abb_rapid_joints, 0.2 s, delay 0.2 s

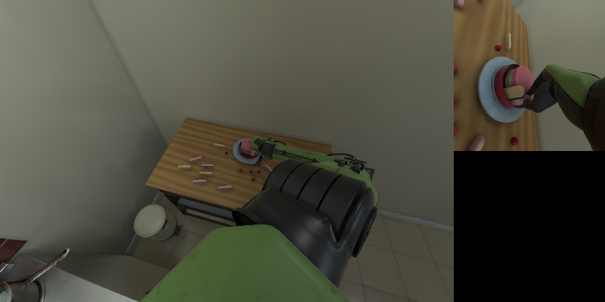R joints -27 53 94 -35 34, 364 -535 984, 3 -47 -88, 100 -6 6, 1, tips 15 35 125, 16 58 126, 6 43 71, -10 40 63. Torso joints 944. Base. Camera 102 -49 1689, 42 -40 -82, -68 -73 0
MoveAbsJ [-27.1,53.1,93.6,-34.7,33.6], vmax, fine, tool0;
g_MoveTo 1.0;
Set_thumb [14.7,34.8,124.6];
Set_index [15.7,58.1,125.7];
Set_middle [6.5,43.4,71.3];
Set_ring [-10.3,40.2,63.0];
Set_torso [944.2];
Set_base [0.0,0.0,0.0];

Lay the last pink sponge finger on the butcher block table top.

MoveAbsJ [-36.1,67.6,105.0,-43.1,46.1], vmax, fine, tool0;
g_MoveTo 0.0;
Set_thumb [15.7,41.5,122.9];
Set_index [16.6,51.7,123.8];
Set_middle [6.5,43.5,67.7];
Set_ring [-10.3,40.7,60.0];
